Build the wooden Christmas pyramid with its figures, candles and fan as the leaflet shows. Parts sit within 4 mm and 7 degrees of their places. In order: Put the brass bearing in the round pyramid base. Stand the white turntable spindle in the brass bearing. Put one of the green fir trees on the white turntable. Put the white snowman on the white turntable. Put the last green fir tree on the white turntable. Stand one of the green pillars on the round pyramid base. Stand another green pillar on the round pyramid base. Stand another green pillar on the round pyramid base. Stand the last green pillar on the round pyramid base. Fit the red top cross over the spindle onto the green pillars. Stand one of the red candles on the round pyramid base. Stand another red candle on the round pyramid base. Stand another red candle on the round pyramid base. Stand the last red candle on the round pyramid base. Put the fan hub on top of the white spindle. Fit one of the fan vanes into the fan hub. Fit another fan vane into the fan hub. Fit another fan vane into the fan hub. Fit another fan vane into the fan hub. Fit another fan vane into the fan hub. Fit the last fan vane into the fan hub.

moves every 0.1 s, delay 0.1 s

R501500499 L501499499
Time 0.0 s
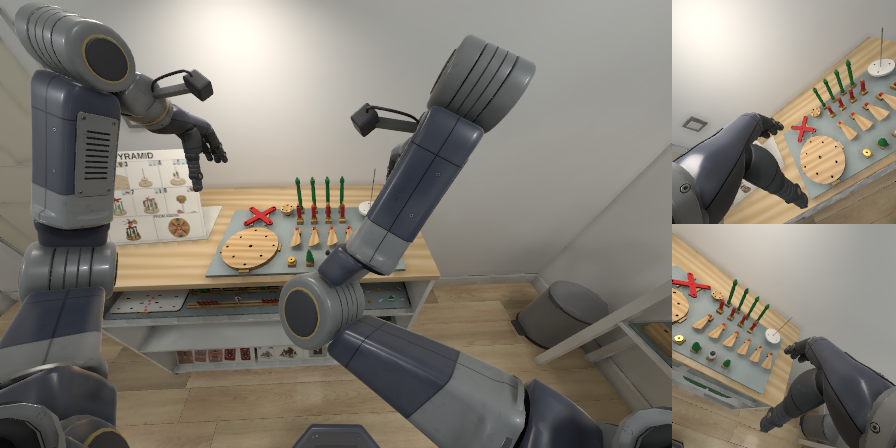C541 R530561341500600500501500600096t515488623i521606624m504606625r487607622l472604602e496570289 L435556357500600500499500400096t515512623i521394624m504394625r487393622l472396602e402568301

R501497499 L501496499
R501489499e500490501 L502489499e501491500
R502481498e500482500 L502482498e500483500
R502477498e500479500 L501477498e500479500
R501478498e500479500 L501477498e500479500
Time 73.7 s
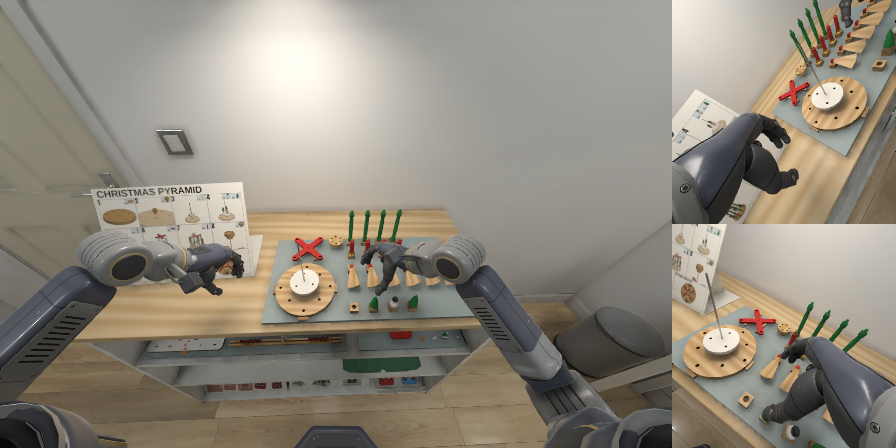C541 R527620335465594494475497597080t515500625i524594626m506595625r490540566l479539560e597616266 L436615328500600500456500410040t515481624i524426625m506426625r490460566l479461559e379589245

R536499489501492493500t500508499i500489500m500488500r500500501l500500501
R536499489501492493500t500506499i500489500m500488500r500500501l500500501
R534500489501492493500t500508499i500489500m500488500e514492483
R527503492501494495500t500510500i500496500m500495500
R521507495500497497500t500509500i500495500m500495500
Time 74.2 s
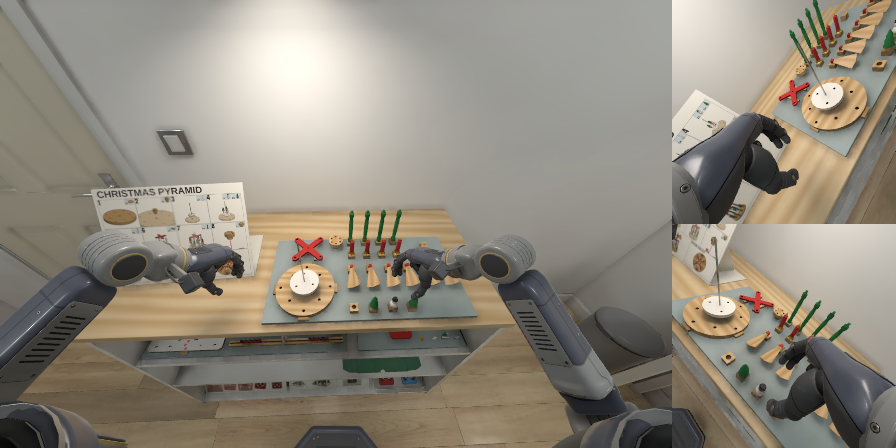C541 R548621329480598492460499592051t515513624i524579626m506578625r490540566l479539560e605613254 L436616328500600500456500410040t515481624i524426625m506426625r490460566l479461559e379588245

R516509497t500503500i500496500m500497500
R512510498500500499500t500503500m500496500
R509508498t500505499i500497499m500497499
R507505498t500502500i500499500m500499500
Rt500504499i500497499m500497499r500500499l500500499
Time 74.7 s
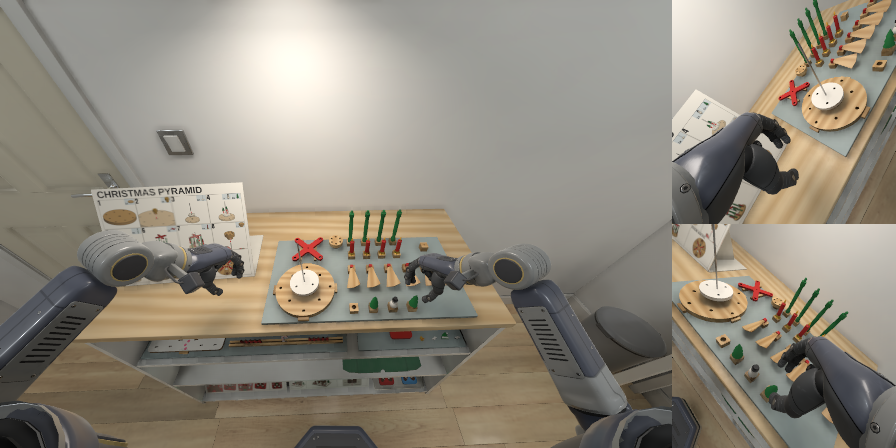C541 R554625328482598492459500591039t515520624i524574625m506574625r490540566l479539560e605615249 L436616328500600500456500410040t515481624i524426625m506426625r490460566l479461559e379589245

Rt500499500i500501500m500501500r500500499l501500500
R500500499i500501500r500500501l501500500
Rr500500501
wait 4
R499500499
hold
hold
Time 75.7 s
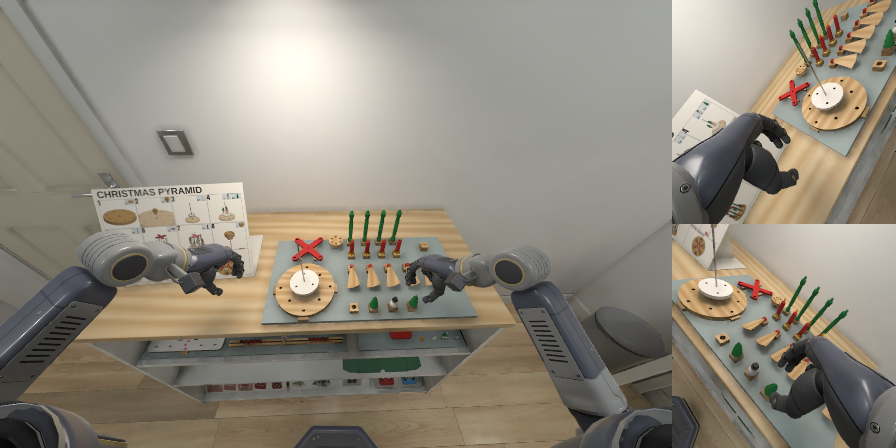C541 R554626328482598492459500591040t515520624i524575625m506575625r490540566l479539559e604615248 L436616328500600500456500410040t515481624i524426625m506426625r490460566l479461559e379589245

hold
R501503499t500502500i500499500l499500500
R501507499t500506500i500497500m500498500r500500498l500500499
R502512499t500502500i500499500m500500501r500500499l499500500
R502515500t500506500i500497500m500497500r500500498l500500499
R502515500t500498500i500499500m500499500r500500501l500500501e496505493
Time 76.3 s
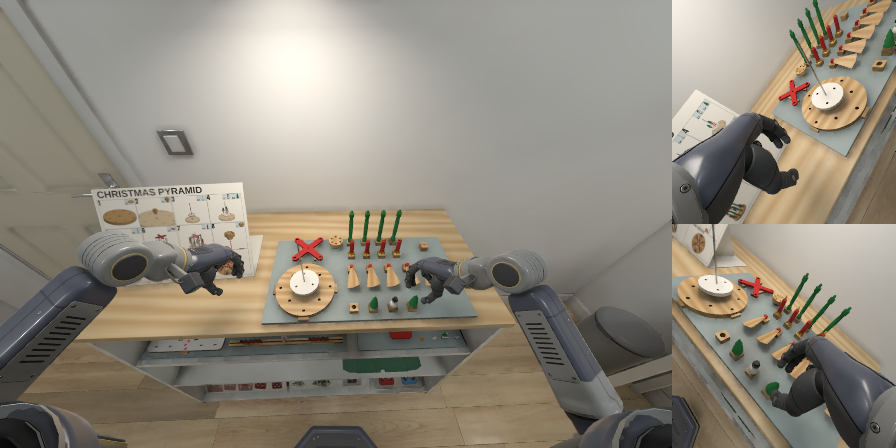C541 R555630328481598492459500591035t515523624i524573625m506574625r490540565l479539559e602618246 L436616328500600500456500410040t515481624i524426625m506426625r490460566l479461559e379589245

R501513499
R500510498i500501500
R500509498
R501510499
R500510499
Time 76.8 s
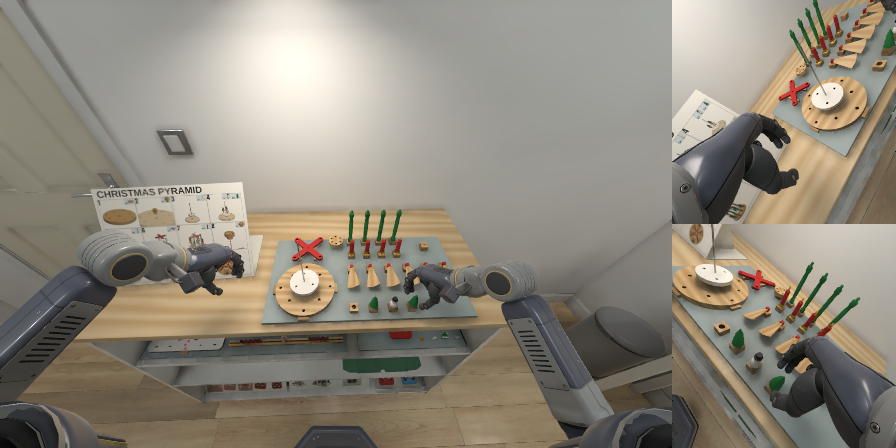C541 R555637328482598492459500591036t515522624i524572625m506573625r490540566l479539560e599620243 L436615328500600500456500410040t515481624i524426625m506426625r490460566l479461559e379588245

R501508499
R501505499
R500502499
hold
hold
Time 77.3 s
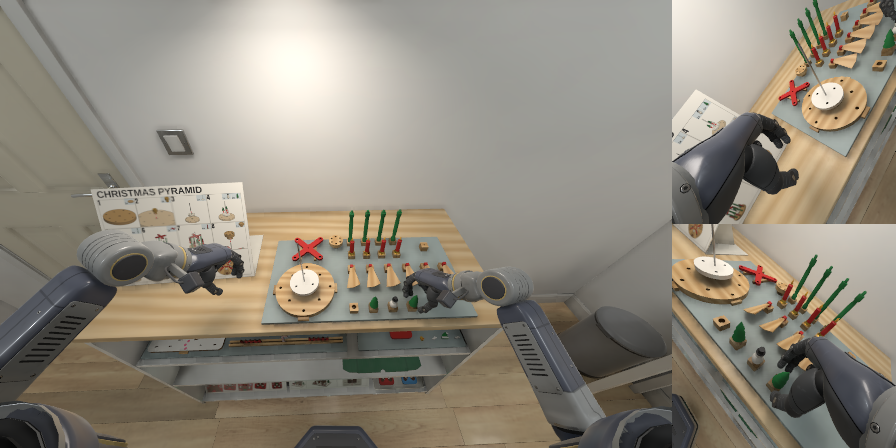C541 R555640328482598492459500591036t515522624i524573625m506573625r490540566l479539560e598621241 L436616328500600500456500410040t515481624i524426625m506426625r490460566l479461559e379589245

Rt500503500i500496500m500496500
Rt500504500i500495500
Ri500495500m500496500
Rt500503500i500495500m500496500
Rt500503500i500495500m500496500
Ri500495500m500496500
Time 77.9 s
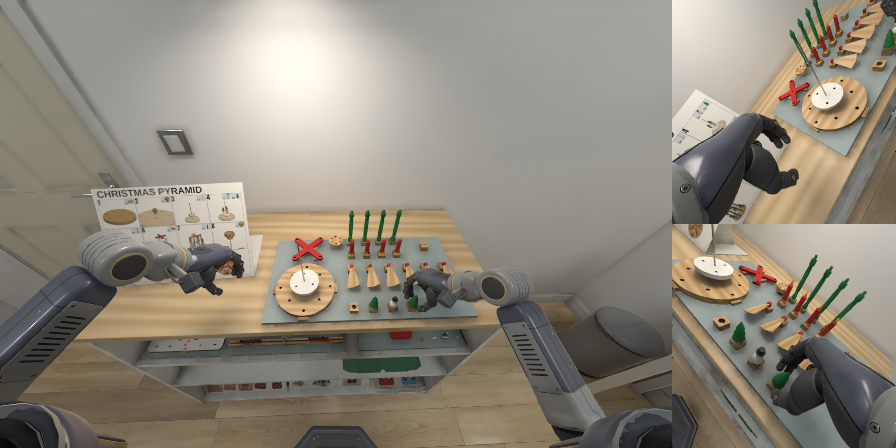C541 R555640328482598492459500591027t515526624i524567625m506568625r490540566l479539560e598621241 L436616328500600500456500410040t515481624i524426625m506426625r490460566l479461559e379589245

Rt500503500i500495500m500496500
Rt500503500i500495500m500496500
Rt500503500i500495500m500496500
Rt500503500i500495500m500496500
Rt500501500i500499500m501500500
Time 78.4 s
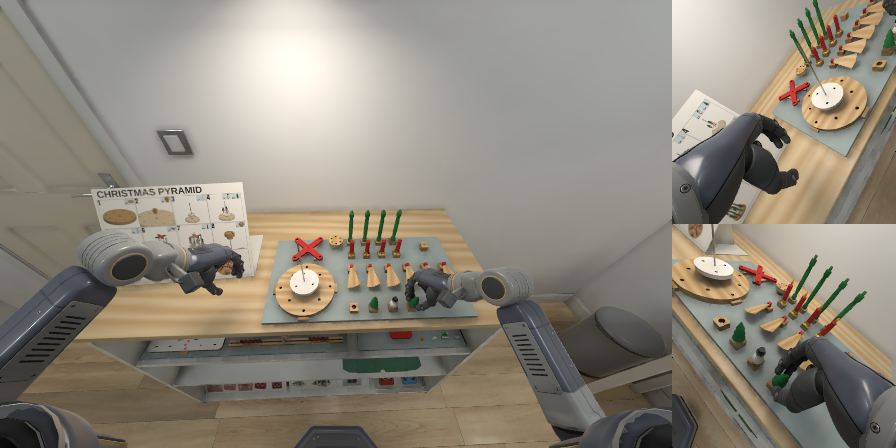C541 R555640328482598492459500591017t515529624i524560626m506562625r490540566l479539560e598621241 L436616328500600500456500410040t515481624i524426625m506426625r490460566l479461559e379589245

Rt500507498i499497498m500498498r500500499l500500499
Rt501513496i499494497m500495497r500500497l501500497
Rt502516495i498492497m499492497
Rr500500497l501500497
Ri498492497r500500497l501500497
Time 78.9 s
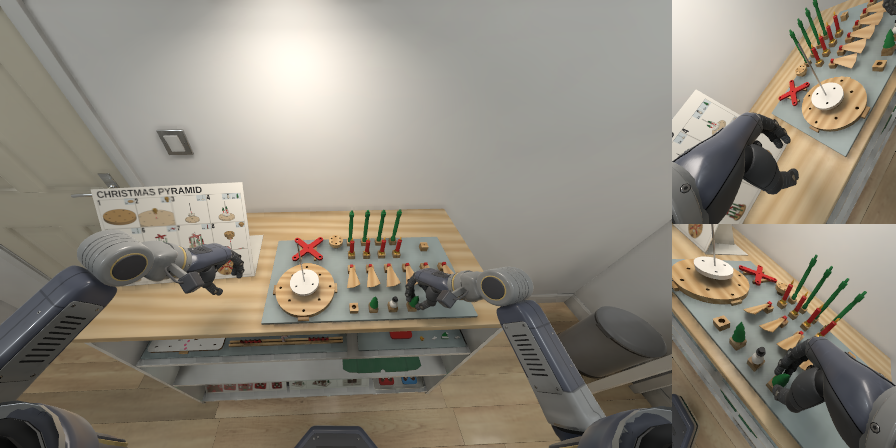C541 R555640328482598492459500591013t515532623i524558625m506561625r490540563l479539557e598621241 L436616328500600500456500410040t515481624i524426625m506426625r490460566l479461559e379589245

R501499498i499491497m500492497
R501498498r500500497l500500498
R501496499r500500497l500500498
R501495499
R500495498i498493498m500491496r500501498l500501498
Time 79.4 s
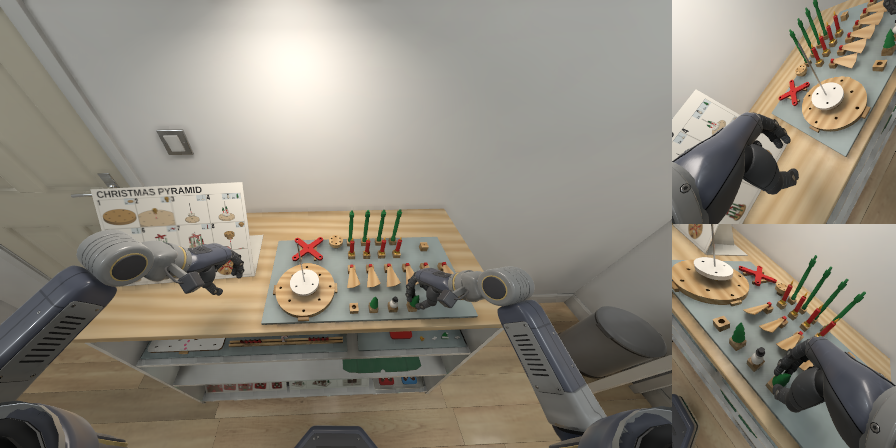C541 R556639328481598492459500591012t515532623i524557625m506561625r490540559l479539554e599621242 L436616328500600500456500410040t515481624i524426625m506426625r490460566l479461559e379588245

R499495498
R500493499
R500492499i498493497r500501499l500501499
R500491499
R501491499
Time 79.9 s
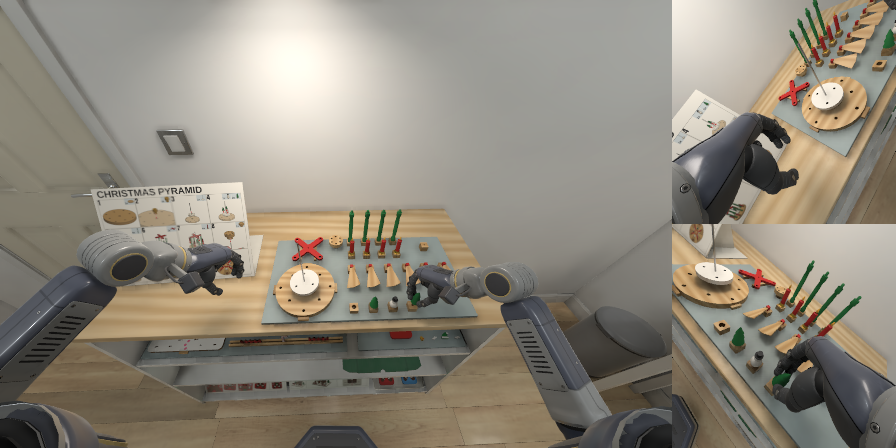C541 R555636328482598492459500591012t515532623i524557625m506561625r490541557l479540552e600620243 L436616328500600500456500410040t515481624i524426625m506426625r490460566l479461559e379589245

R501492499r499501499l500501499
R500494499
hold
hold
hold
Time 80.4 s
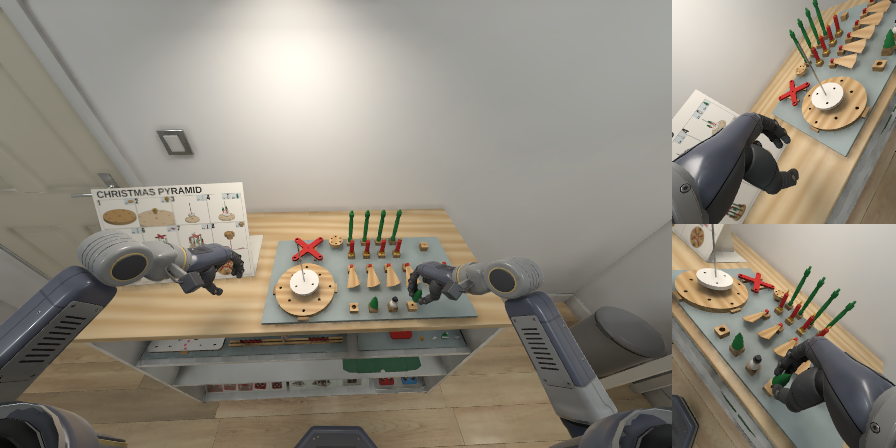C541 R555632328482598492459500591012t515532623i524557625m506561625r490542556l478542551e601618245 L436616328500600500456500410040t515481624i524426625m506426625r490460566l479461559e379589245

R499492502
R497485506
R492480511500499501500e512485523
R487479514500497501500
R479485514500493500500
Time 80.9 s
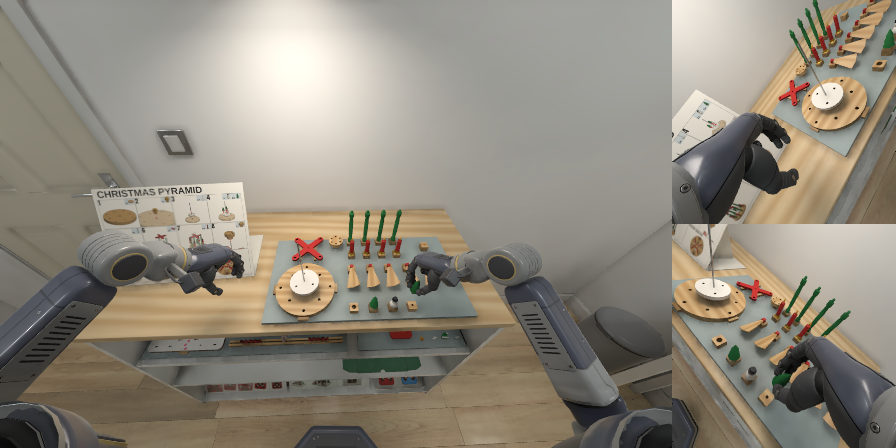C541 R553626332481598491458500591012t515532623i524557625m506561625r490542556l478542551e604615251 L436616328500600500456500410040t515481624i524426625m506426625r490460566l479461559e379589246

R470493512501488499500
R466497512501486499500
R465498512501486500500
R464498512501486500500
R464499511501486500500e489487533
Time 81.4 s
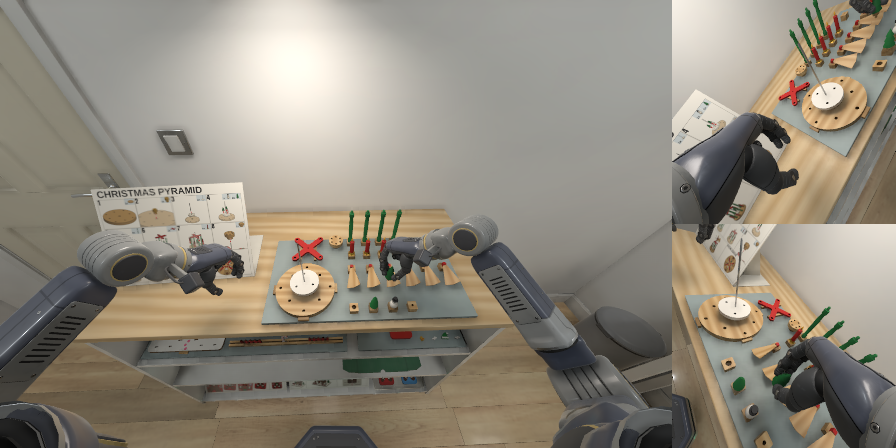C541 R535623339485598488438500578012t515532623i524557625m506561625r490542556l478542551e604608269 L436616328500600500456500410040t515481624i524426625m506426625r490460566l479461559e379589245

R465499511501486499500
R465499512502486499500
R465499512501486500500
R464499512501486500500
R464498511501486500500
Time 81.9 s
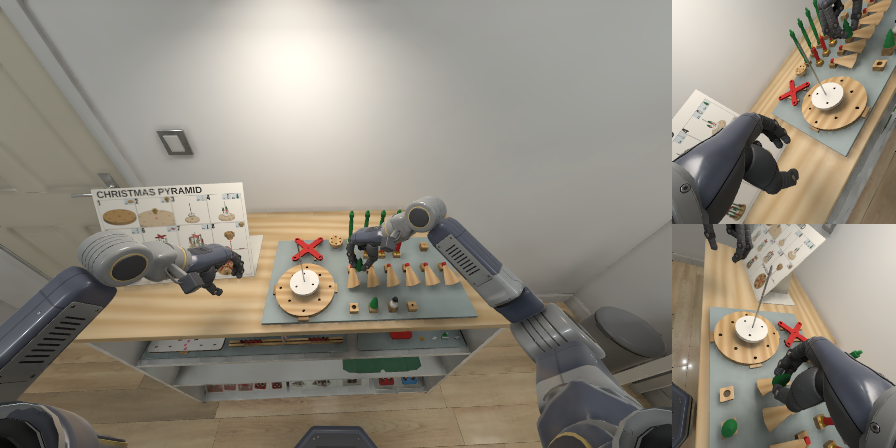C541 R515622347490598485419501558012t515532623i524557625m506561625r490542556l478542551e595601288 L436616327500600500456500410040t515481624i524426625m506426625r490460566l479461559e379589245

R465499510501486500500e474485527
R465500509501486500500
R466501508501487500500
R470501504501491500500
R475501501501495500500
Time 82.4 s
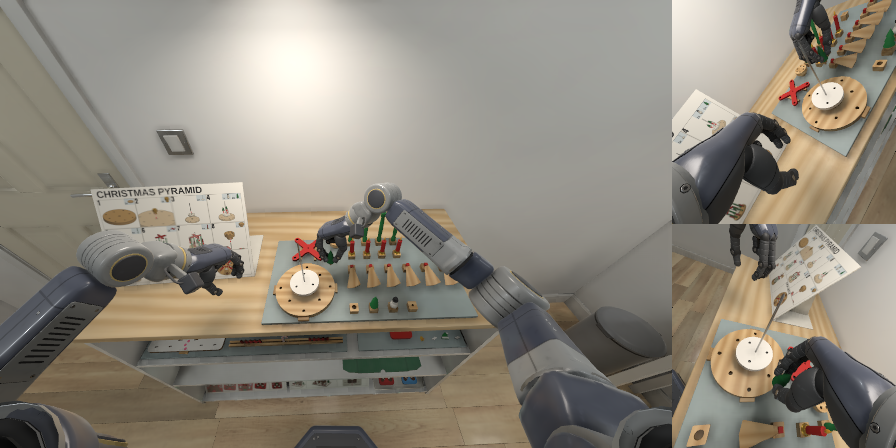C541 R496623352495599484406501535012t515532623i524557625m506561625r490542556l478542551e580593302 L436616327500600500456500410040t515481624i524426625m506426625r490460566l479461559e379589245

R479501498
R481501497
R481501497
R480501496e488495505
R482502496
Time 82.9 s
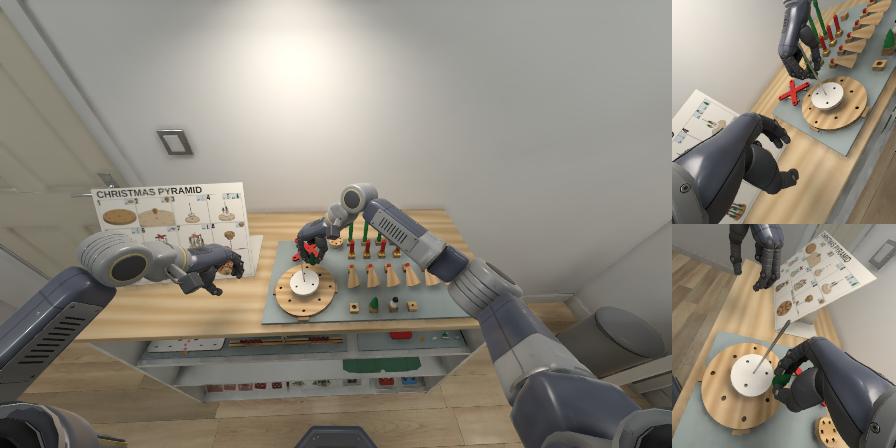C541 R483624352496599484405501532012t515532623i524557625m506561625r490542556l478542551e570592306 L436616327500600500456500410040t515481624i524426625m506426625r490460566l479461559e379589245

R485504495
R491506495
R497508496
R500507497
R501505498
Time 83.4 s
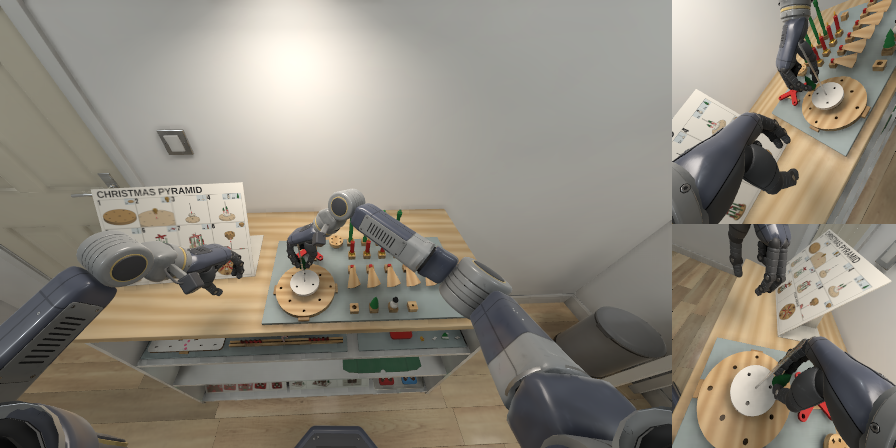C541 R477627350496599485405501532012t515532623i524557625m506561625r490542556l478542551e566592307 L436616327500600500456500410040t515481624i524426625m506426625r490460566l479461559e379589245

R501503498
hold
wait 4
R502499499
hold
hold
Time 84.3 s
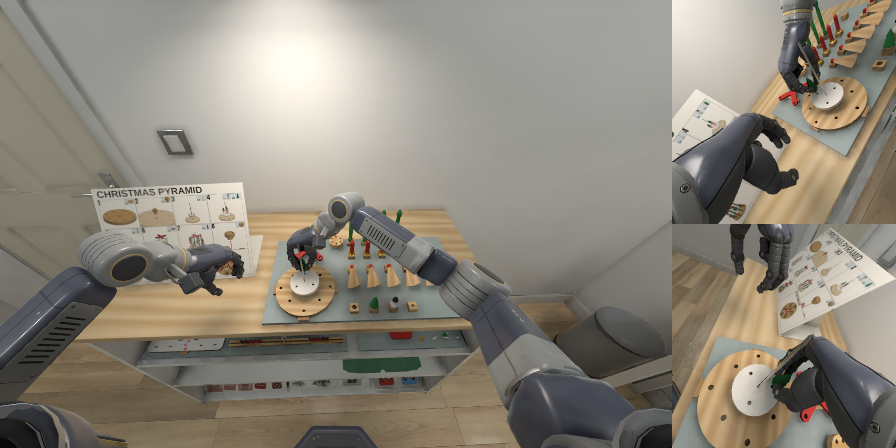C541 R477628350496599485405501532012t515532623i524557625m506561625r490542556l478542551e566593306 L436616327500600500456500410040t515481624i524426625m506426625r490460566l479461559e379589245

R501499499
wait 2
R501500499
R501501498
R501502498
R501503498m500491495r500501499
R501503498
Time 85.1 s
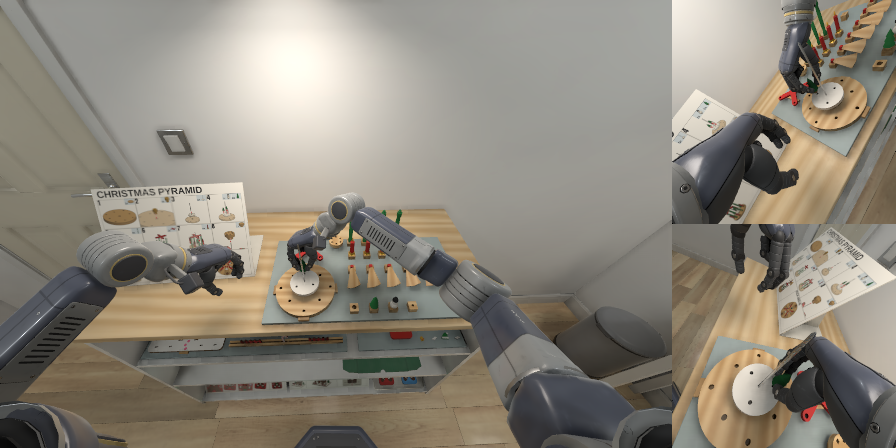C541 R477629350496599485405501532012t515532623i524557625m506561625r490542556l478542551e566594306 L436616327500600500456500410040t515481624i524426625m506426625r490460566l479461559e379589245

hold
R502500498
hold
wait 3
R501500499
R501501499
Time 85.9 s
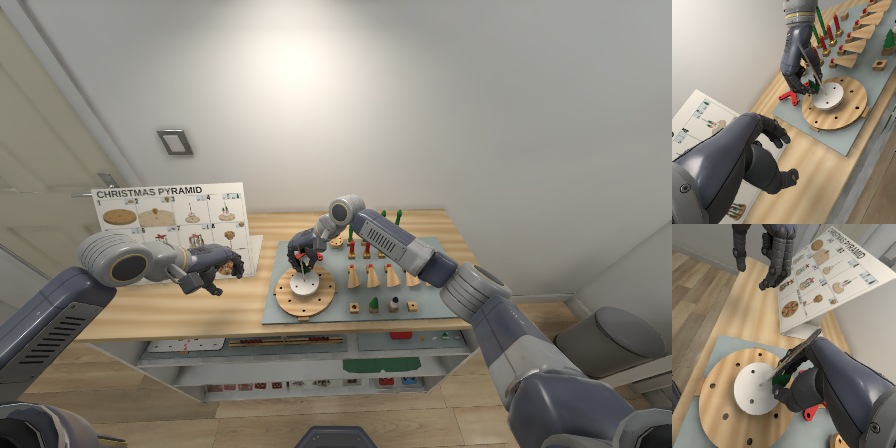C541 R478630349496599485405501532012t516532624i524557625m506560624r490543556l478542550e567594306 L436616327500600500456500410040t515481624i524426625m506426625r490460566l479461559e379589245

R500502499
R500502499
R501502499
R501502499
R502502499
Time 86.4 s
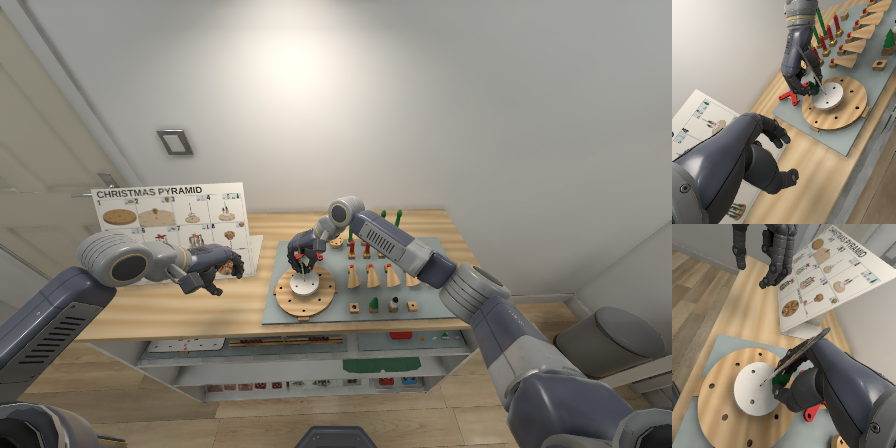C541 R477631349496599485405501532012t516532624i524557625m506560624r490543556l478542550e566595305 L436616327500600500456500410040t515481624i524426625m506426625r490460566l479461559e379589245

R502502499
R501502499
R501502499
R501501499
R501501499
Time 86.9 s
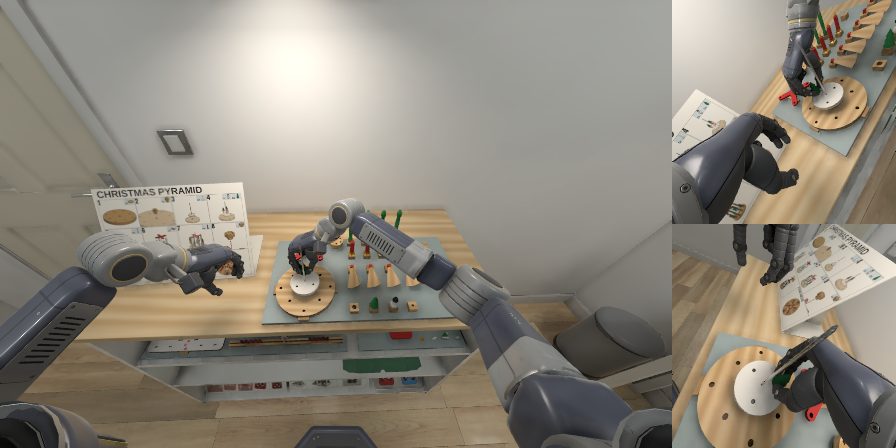C541 R478633349496599485405501532012t516532624i524557625m506561624r490543556l478542550e566595305 L436616327500600500456500410040t515481624i524426625m506426625r490460566l479461559e379589245

R501502499
R501499499
hold
hold
hold
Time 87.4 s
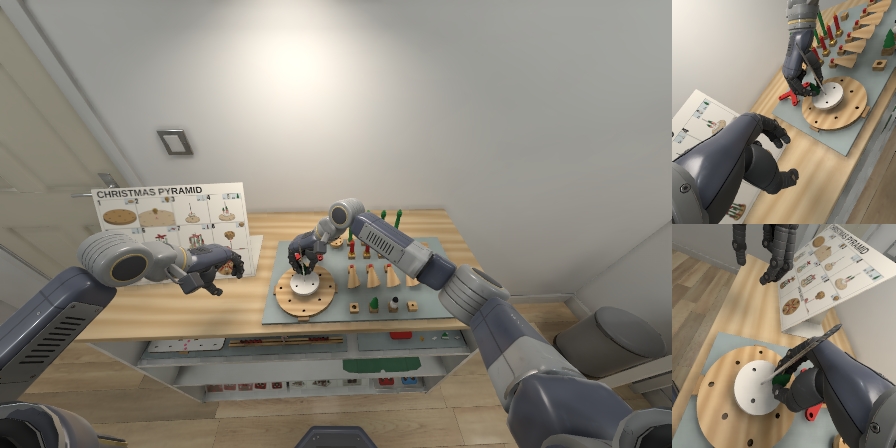C541 R478633350496599485405501532012t516532624i524557625m506560624r490543556l478542550e566595305 L436616327500600500456500410040t515481624i524426625m506426625r490460566l479461559e379589245

hold
hold
Rt500511497i499495499m500493498
Rt500504499i499498499m500497499
Rt500499500i500501500m500501500
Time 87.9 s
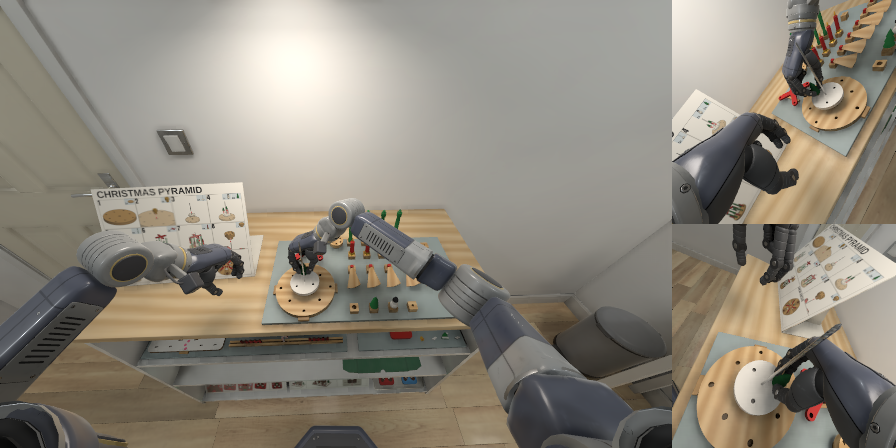C541 R478633350496599485405501532012t515532624i524557625m506561625r490543556l478542550e566595305 L436616327500600500456500410040t515481624i524426625m506426625r490460566l479461559e379589245

Rt500498500i500502500m500502500
Rt500497500i500503500m500503500
Rt500496500i500504500m500504500
Rt500491500i500512500m500509500r500499502l500499501
Rt500494500i500511500r500498506l501498505
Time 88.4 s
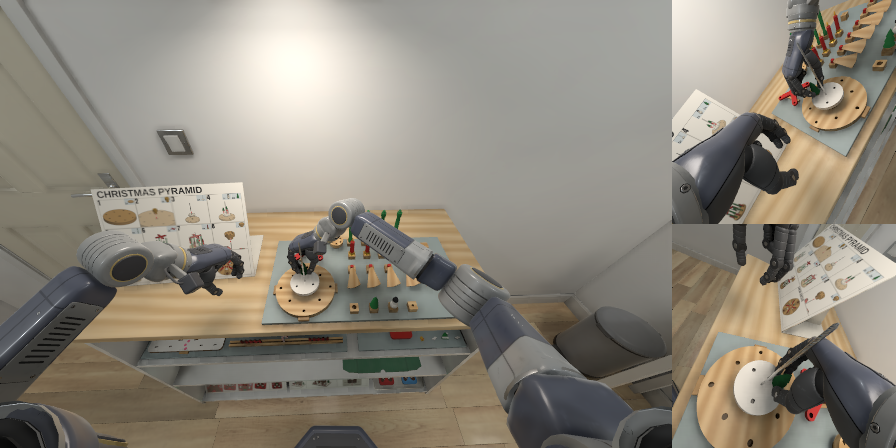C541 R478633350496599485405501532019t515528624i524560625m506564625r490543556l478542550e566595305 L436616327500600500456500410040t515481624i524426625m506426625r490460566l479461559e379589245

Rr500499504l500498504
Ri500503500r500499507l501499506
Rl500499504
Ri500501500r500499505l501499504
Rr500500502l500500502
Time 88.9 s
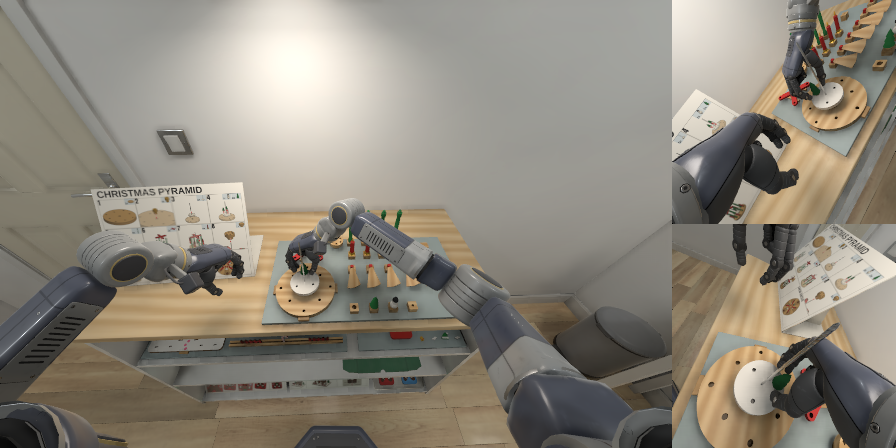C541 R478633350496599485405501532035t515522624i524571625m506572625r490540564l479539558e566595305 L436616327500600500456500410040t515481624i524426625m506426625r490460566l479461559e379589245

hold
hold
R501496499
R501491499
R501487499
R501485500
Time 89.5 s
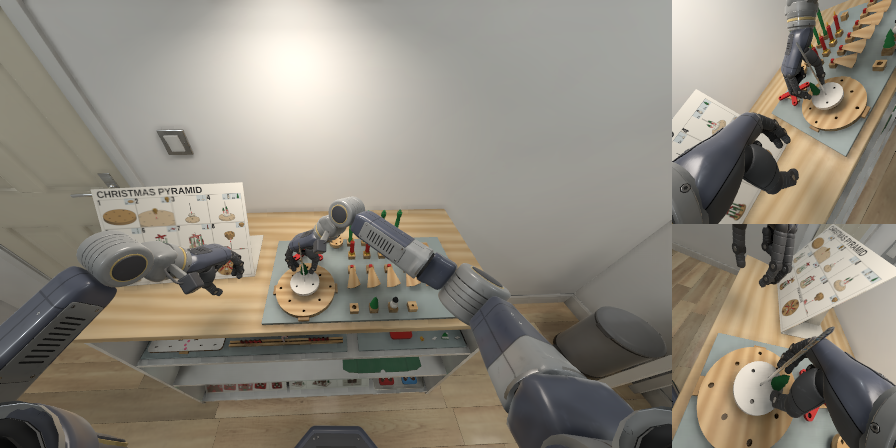C541 R478631350496599485405501532035t515522624i524572625m506572625r490540566l479539559e566595306 L436616327500600500456500410040t515481624i524426625m506426625r490460566l479461559e379589245

R502482502
R504480503
R506482504
R511484505
R522489504
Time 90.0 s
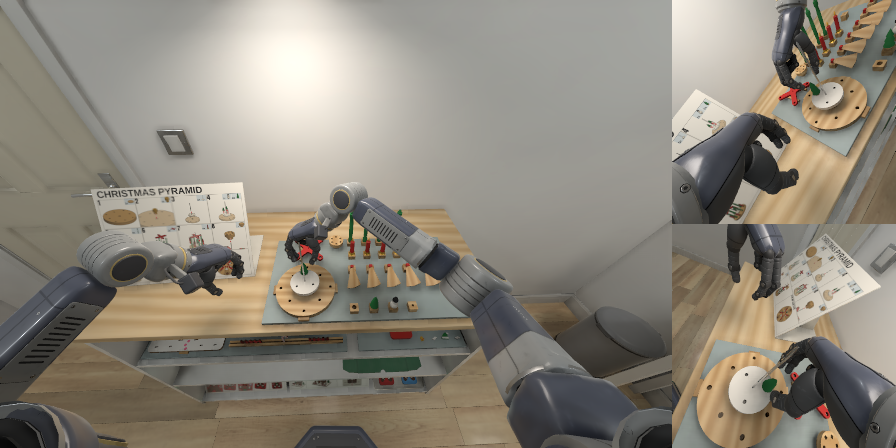C541 R479622351496599485405501532035t515522624i524572625m506572625r490540566l479539559e566590308 L436616327500600500456500410040t515481624i524426625m506426625r490460566l479461559e379589245

R532494502e520499496
R536496501
R535497501
R528498500
R520500499
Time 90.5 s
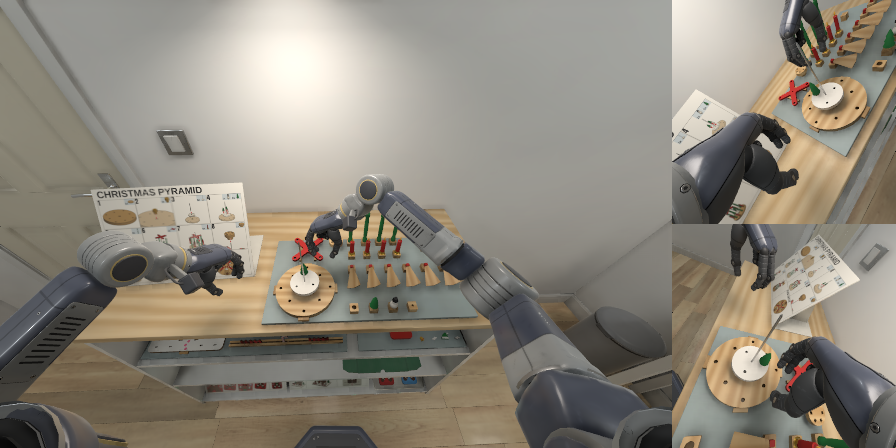C541 R495618353495599485405501533035t515522624i524572625m506572625r490540566l479539559e576591305 L436616327500600500456500410040t515481624i524426625m506426625r490460566l479461559e379589245

R511500499
hold
hold
hold
R507499496500503500500
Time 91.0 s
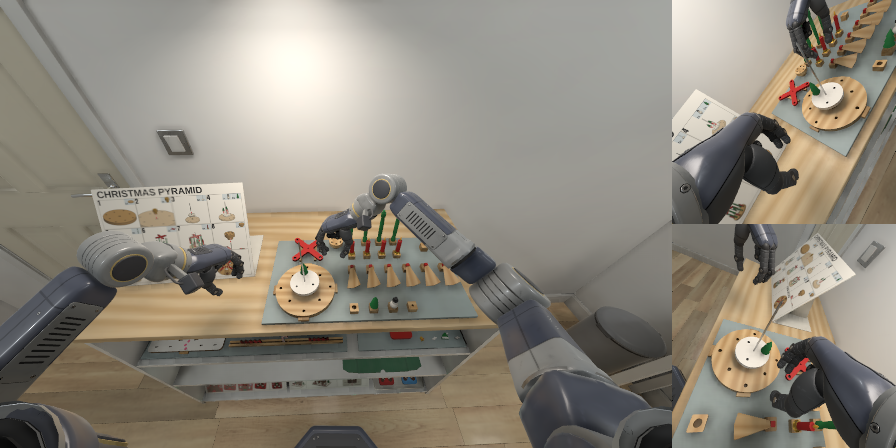C541 R500618353496599485405501532035t515522624i524572625m506572625r490540566l479539559e579592303 L436616327500600500456500410040t515481624i524426625m506426625r490460566l479461559e379589245

R514499492500507500500t500499500m500501500
R521500487500512501500e523509484
R526501484499515501500i500501500
R527501484499516501500
R527501484499515501500
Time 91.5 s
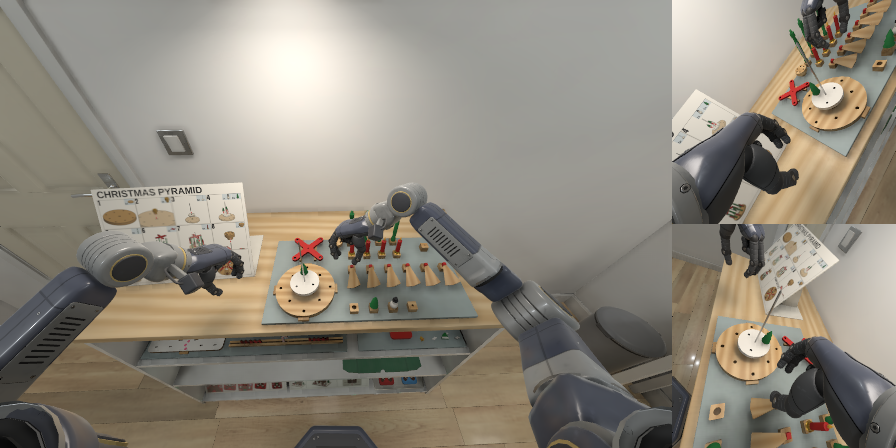C541 R510619348492599485414500551036t515521624i524573625m506573625r490540566l479539559e589596296 L436616327500600500456500410040t515481624i524426625m506426625r490460566l479461559e379589245

R527501484499515500500
R527501484499516500500t500499500m500501500
R526501483499516501500e517511473
R526501483500515501500i500501500
R527500483500515500500
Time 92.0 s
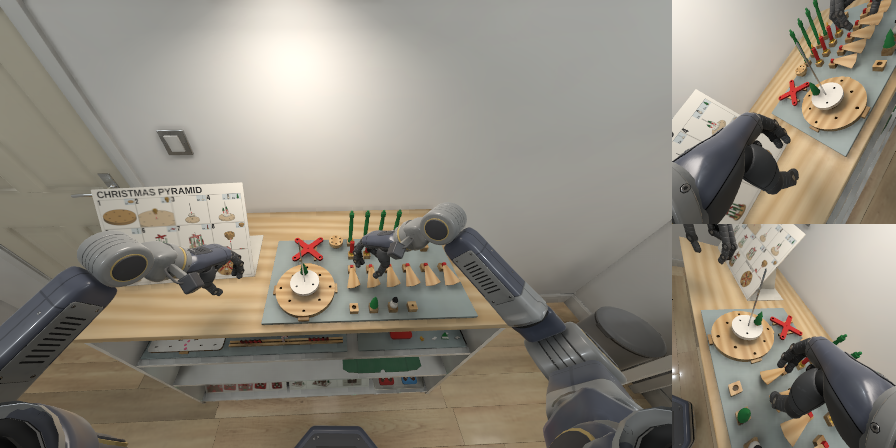C541 R524619339486598488433499575038t515521624i524573625m506574625r490540566l479539559e599604281 L436616327500600500456500410040t515481624i524426625m506426625r490460566l479461559e379589245

R527500483499515500500t500499500
R525502484499515501500
R523504485499515501500
R518507487499510500500
R512510490499504499500
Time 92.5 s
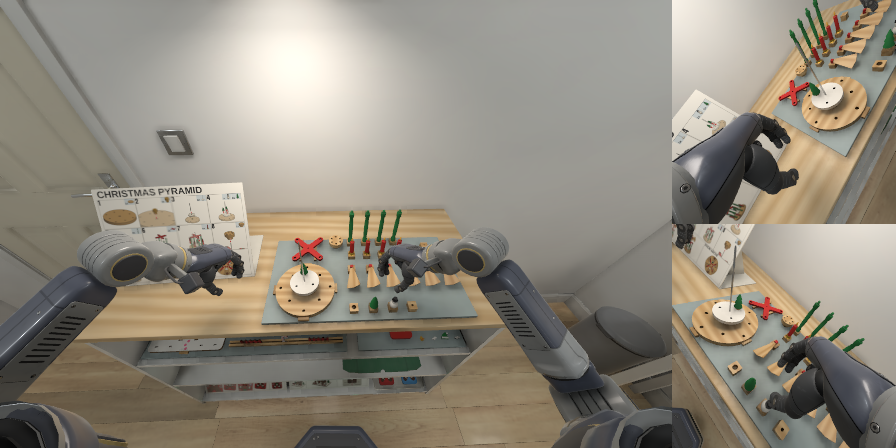C541 R537621331481598492457499590039t515520624i524574625m506574625r490540566l479539559e603612264 L436616328500600500456500410040t515481624i524426625m506426625r490460566l479461559e379589245

R508513492t500504500i499498500m500498500r500500499
R505514493500500500500t500499500i499500500m500501500r500500501e498507484
R504511495t500504500i500498500m500498500r500500499
R503507496t500499500i500501500m500501500r500500501
hold
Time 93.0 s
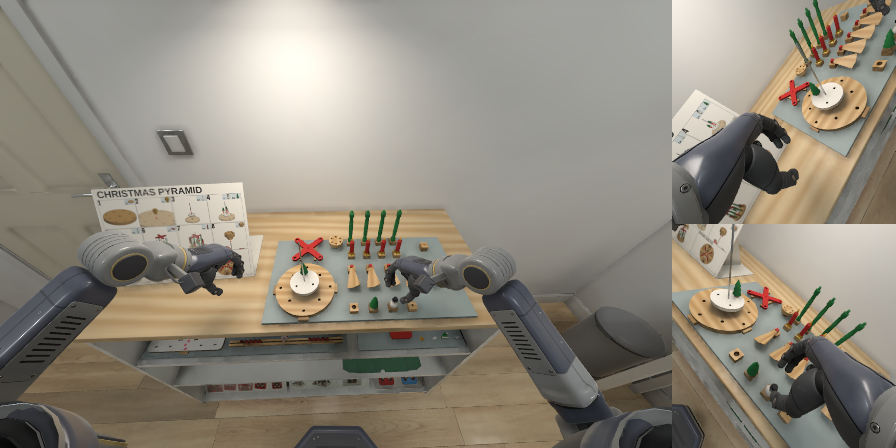C541 R541627328481598492459500591036t515522624i524573625m506573625r490540565l479539559e602616254 L436616328500600500456500410040t515481624i524426625m506426625r490460566l479461559e379589245

R500501499i500501500
hold
hold
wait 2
R501503499500500499500t500501500i500499500
R502507499t501506500i500497500m500497500r500500498l500500499
